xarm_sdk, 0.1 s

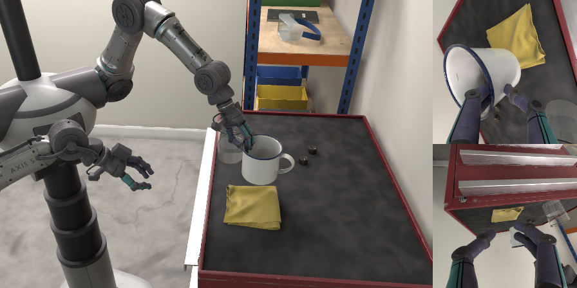R 365 69 1081, 31 66 -69, -83 54 14, 21, tips 0 -16 96, 8 16 97, -8 15 97. L 413 295 1080, 49 14 -86, -83 -22 -51, 0, tips 0 3 95, 8 -6 97, -8 -7 97. Camera 891 -208 1573, -62 54 -57, 65 76 1
right.set_servo_cartesian([364.5, 68.7, 1080.5, 168.6, 45.6, -131.3])
right.set_gripper_position(211)
right.move_thumb(0.0, -16.4, 95.6)
right.move_index(7.6, 15.7, 96.6)
right.move_middle(-7.6, 15.4, 96.7)
left.set_servo_cartesian([413.2, 295.2, 1080.3, -149.1, 0.3, -75.2])
left.set_gripper_position(0)
left.move_thumb(0.0, 3.1, 95.3)
left.move_index(7.6, -6.1, 97.2)
left.move_middle(-7.6, -6.7, 96.8)

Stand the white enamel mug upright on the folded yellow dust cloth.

right.set_servo_cartesian([364.5, 68.6, 1080.6, 168.6, 45.6, -131.3])
right.set_gripper_position(212)
right.move_thumb(0.0, -17.0, 96.4)
right.move_index(7.6, 16.0, 97.3)
right.move_middle(-7.6, 16.1, 96.8)
left.set_servo_cartesian([426.6, 271.9, 1059.9, -149.1, 0.3, -78.2])
left.move_thumb(0.0, -13.1, 85.3)
left.move_index(7.6, 11.7, 87.3)
left.move_middle(-7.6, 10.3, 86.9)
